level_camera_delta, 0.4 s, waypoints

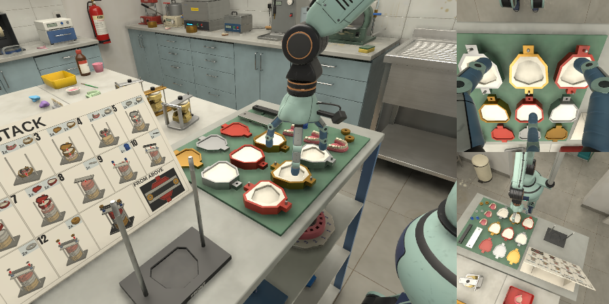R 142 372 577, 0 100 -1, -95 -1 -31, 132, tips 0 -74 146, 64 37 147, -64 37 147. Base. Camera 476, -3 53 84, 100 5 0

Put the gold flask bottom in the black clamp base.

R503528511501502500501t500499500i500500500m500500500 B500500500
